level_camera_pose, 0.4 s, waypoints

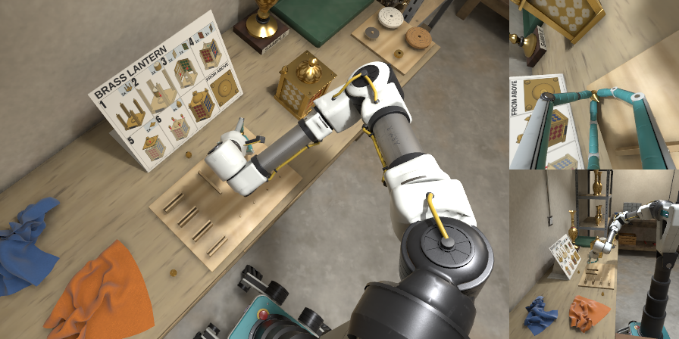R 41 985 513, 16 76 63, -17 65 -74, 14, tips 0 -12 198, 13 6 198, -13 6 198. Base. Camera 1808, 8 93 37, 100 -9 0
R510746378516576563483565426014t500500500i500500500m500500500 B500500500

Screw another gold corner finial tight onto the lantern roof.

R511746380508594534478535409000t500501500i494498498m507498498
